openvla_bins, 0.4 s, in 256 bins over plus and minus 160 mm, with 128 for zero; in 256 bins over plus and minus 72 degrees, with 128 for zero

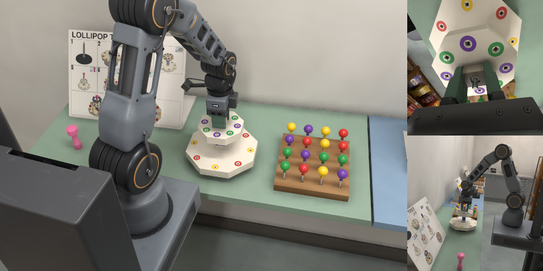R 49 -45 1157, 6 75 66, 26 -65 71, 30. Base. Camera 894, -6 -74 -67

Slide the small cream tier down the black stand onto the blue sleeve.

128 128 128 128 128 128 113 128 128 128
